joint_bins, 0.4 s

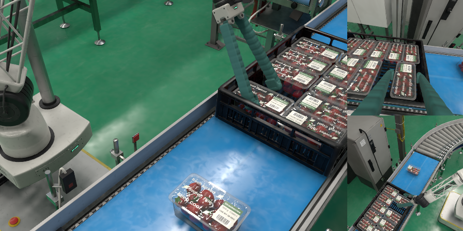R joints -48 18 109 -48 40 83, 771 493 90, 59 -6 -80, -3 -100 6, 112. Torso joints 180. Camera 1136 -400 856, -47 56 -68, 78 63 -1

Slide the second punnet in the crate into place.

122 135 115 130 153 115 164 128
